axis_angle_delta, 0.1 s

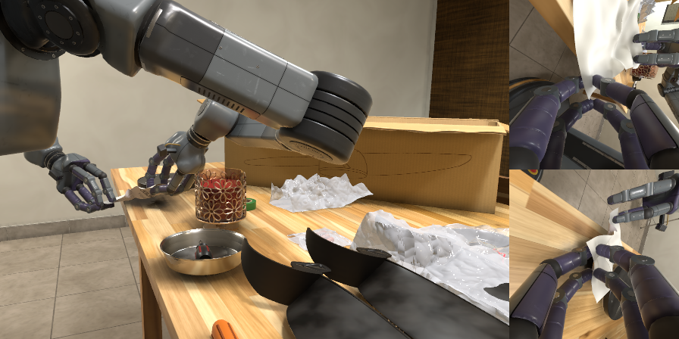R 507 -26 54, 10 68 -73, 26 69 68, 0, tips 22 -6 178, 22 12 177, -22 8 178, -22 -10 178. L 453 118 14, -7 -88 -48, -4 -47 88, 0, tips 22 4 177, 22 -11 177, -22 -8 177, -22 5 177. Camera -379 -660 296, 91 38 -18, 39 -92 0

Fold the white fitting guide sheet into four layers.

right position: 0.2 -0.6 0.1; rotation: 0.08 -0.38 0.92 2.7; thumb: 0.0 2.6 -1.4; index: 0.0 -3.5 -1.9; middle: 0.0 -3.6 -2.2; ring: 0.0 3.5 -2.1
left position: 0.0 0.1 0.0; rotation: 0.47 0.84 0.28 0.1; thumb: 0.0 -2.3 -1.2; index: 0.0 3.4 -1.9; middle: 0.0 3.2 -1.8; ring: 0.0 -3.2 -1.9
